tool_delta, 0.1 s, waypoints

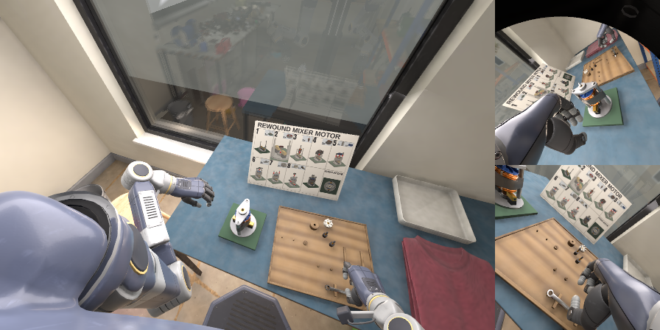R 301 675 81, 0 100 1, 13 0 99, 11, tips 17 29 106, 17 66 108, 6 43 74, -10 40 66, -22 39 59. L -159 610 320, 20 98 3, -97 21 -13, 19, tips 15 -30 125, 21 -64 125, 4 -65 126, -12 -65 122, -28 -67 109. Base. Camera 764, 0 77 63, 100 0 0

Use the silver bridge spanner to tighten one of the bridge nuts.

R485494520500500512501t500500500i501500500m500500499r500500500l500500500 L500500500500500499500t500500500i500500500m500500501r500500500l500500500 B500500500
